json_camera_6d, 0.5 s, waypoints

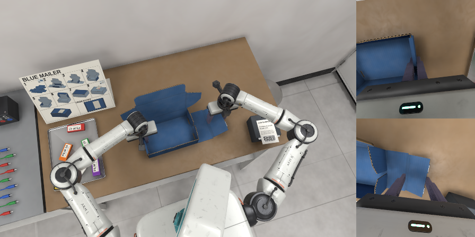R 183 0 1224, -7 38 92, 95 -26 17, 69. L -156 103 1191, -2 36 93, -95 29 -13, 9. Base. Camera 1181, 1 -37 -93
{"right": {"position": [0.183, 0.000, 1.224], "rotation": [-0.305, -0.889, 0.342, 0.950, -0.258, 0.175], "gripper": 0.069}, "left": {"position": [-0.156, 0.103, 1.191], "rotation": [0.313, 0.889, -0.335, -0.950, 0.286, -0.128], "gripper": 0.009}, "base": [0.000, 0.000, 0.000]}

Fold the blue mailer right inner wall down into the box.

{"right": {"position": [0.144, 0.003, 1.202], "rotation": [-0.311, -0.885, 0.347, 0.950, -0.284, 0.127], "gripper": 0.068}, "left": {"position": [-0.155, 0.107, 1.202], "rotation": [0.313, 0.886, -0.343, -0.950, 0.288, -0.123], "gripper": 0.007}, "base": [0.000, 0.000, 0.000]}
